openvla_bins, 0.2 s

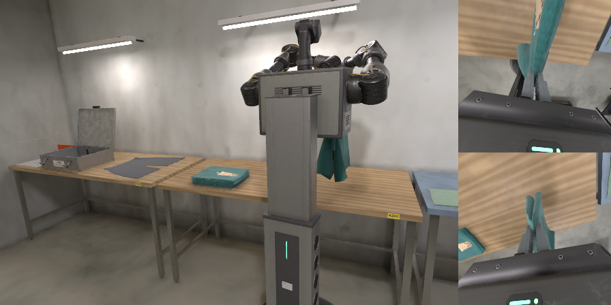R 669 -219 1713, 6 97 23, 83 8 -56, 8. L 549 -171 1538, 6 97 22, 83 8 -56, 6. Base. Camera 646, -6 -97 -23

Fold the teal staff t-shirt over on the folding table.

128 128 127 128 130 128 9 126 128 129 128 130 128 17 128 128 128
